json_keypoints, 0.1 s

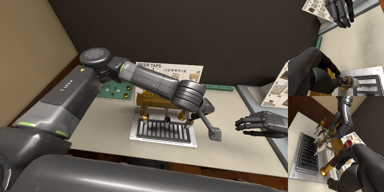R 252 -387 222, 14 38 -91, 31 86 40, 26, tips 15 26 124, 24 67 126, 7 68 126, -10 40 66, -21 39 60. L 280 -196 231, 5 -3 -100, -42 90 -5, 0, tips 16 -38 124, 16 -56 125, 7 -45 64, -10 -42 58, -22 -42 52. Base. Head 7 52. Camera 75 5 626, 60 8 -80, 12 -99 -1
{"right": {"points": [235.1, -432.6, 331.4, 244.2, -406.8, 212.3, 258.8, -367.0, 231.0], "thumb": [15.1, 26.1, 124.2], "index": [23.7, 67.0, 125.6], "middle": [6.6, 67.7, 125.6], "ring": [-10.3, 40.2, 65.7], "little": [-21.1, 39.0, 59.6]}, "left": {"points": [274.7, -192.9, 350.6, 276.2, -187.2, 230.3, 284.7, -205.3, 231.2], "thumb": [15.8, -38.4, 124.1], "index": [16.3, -56.4, 125.3], "middle": [6.6, -45.1, 64.5], "ring": [-10.4, -41.9, 57.6], "little": [-21.8, -41.5, 52.2]}, "base": [0.0, 0.0, 0.000], "head": [0.119, 0.902]}

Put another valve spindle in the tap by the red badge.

{"right": {"points": [234.9, -432.5, 331.4, 244.1, -406.8, 212.3, 258.7, -367.0, 231.0], "thumb": [15.0, 25.3, 124.2], "index": [23.7, 66.4, 125.6], "middle": [6.6, 67.8, 125.6], "ring": [-10.3, 40.1, 65.6], "little": [-20.9, 38.9, 59.6]}, "left": {"points": [274.0, -192.1, 347.9, 275.6, -186.2, 227.6, 284.2, -204.6, 228.5], "thumb": [16.2, -44.5, 122.2], "index": [17.1, -50.4, 123.3], "middle": [6.5, -45.0, 64.3], "ring": [-10.5, -42.0, 57.5], "little": [-21.4, -41.5, 52.1]}, "head": [0.116, 0.902]}
